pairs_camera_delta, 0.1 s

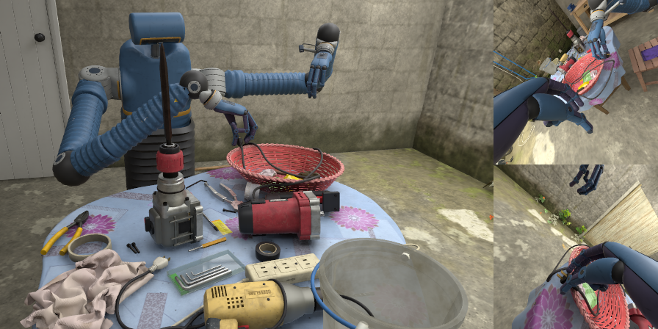R -23 -81 1195, 19 88 43, 98 -22 1, 25, tips 15 21 144, 24 61 142, 7 62 142, -9 32 70. L 246 -260 1332, -7 95 30, 31 -26 91, 37, tips 15 -15 144, 23 -67 142, 6 -67 143, -9 -32 71. Camera 1203, 4 -93 -38

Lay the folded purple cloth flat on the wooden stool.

R: position x=+0 y=-5 z=-2 grip=+5 thumb thumb_x=+0 thumb_y=-3 thumb_z=+0 index index_x=+0 index_y=+3 index_z=+0 middle middle_x=+0 middle_y=+2 middle_z=+0 ring ring_x=+0 ring_y=+0 ring_z=+0 | L: position x=+0 y=+0 z=+0 grip=+1 thumb thumb_x=+0 thumb_y=+0 thumb_z=+0 index index_x=+0 index_y=-1 index_z=+0 middle middle_x=+0 middle_y=+0 middle_z=+0 ring ring_x=+0 ring_y=+0 ring_z=+0
